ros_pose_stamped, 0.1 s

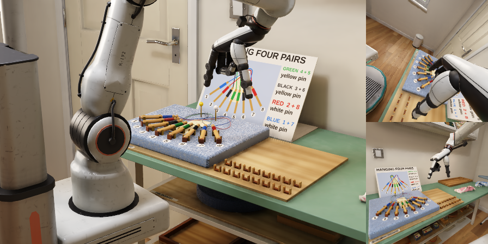R 519 57 255, -9 -1 -100, -4 100 0, 100, tips 21 -16 175, 21 148 176, 9 62 105, -14 57 94, -30 56 84. Camera -602 -1124 713, 60 73 -33, 78 -63 0
pose: {position: {x: 0.5192, y: 0.0566, z: 0.2547}, orientation: {x: 0.021, y: -0.999, z: 0.002, w: 0.043}}
gripper: {position: 0.0998}
thumb: {thumb_x: 0.0211, thumb_y: -0.0160, thumb_z: 0.1751}
index: {index_x: 0.0214, index_y: 0.1485, index_z: 0.1760}
middle: {middle_x: 0.0089, middle_y: 0.0618, middle_z: 0.1052}
ring: {ring_x: -0.0138, ring_y: 0.0572, ring_z: 0.0937}
little: {little_x: -0.0304, little_y: 0.0556, little_z: 0.0842}

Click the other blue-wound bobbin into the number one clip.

finished: true
